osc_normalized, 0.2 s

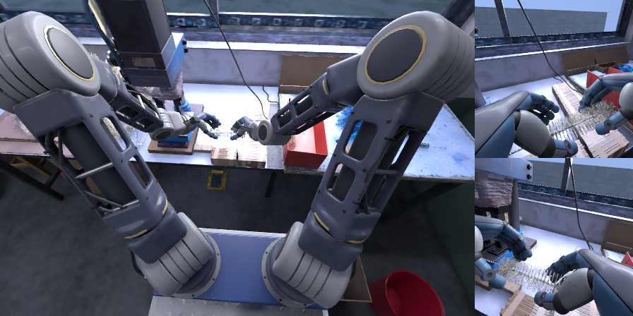R 628 51 938, 4 64 -77, 100 -7 0, 26, tips 12 17 104, 19 57 106, 4 55 105, -10 50 101. L 630 116 947, 0 -71 -70, -100 0 0, 48, tips 13 -7 104, 18 -69 106, 3 -67 105, -10 -65 103. Camera 134 5 1485, 57 4 -82, 7 -100 0

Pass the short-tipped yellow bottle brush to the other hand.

[0.018, -0.030, -0.006, 0.001, -0.012, -0.083, 0.71, 0.000, 0.000, 0.000, 0.000, 0.000, 0.000, 0.000, 0.000, 0.000, 0.000, 0.000, 0.000, -0.021, 0.117, 0.190, 0.000, 0.000, 0.000, -0.66, 0.000, -0.032, 0.005, -0.006, 0.012, 0.004, 0.000, -0.012, -0.001, 0.000, -0.011, -0.003]
